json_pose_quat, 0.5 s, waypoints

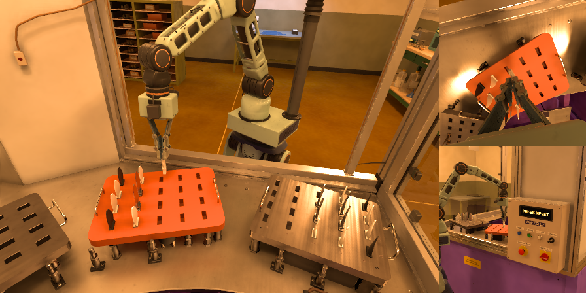R 563 -4 203, 9 7 -99, -54 84 1, 4. Base. Camera 946 520 637, -66 -52 -54, -63 77 3
{"arm": {"position": [0.563, -0.004, 0.203], "rotation": [0.053, -0.279, 0.958, 0.021], "gripper": 0.004}, "base": [0.000, 0.000, 0.000]}

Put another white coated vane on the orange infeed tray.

{"arm": {"position": [0.571, -0.016, 0.180], "rotation": [0.056, -0.289, 0.956, 0.016], "gripper": 0.000}}
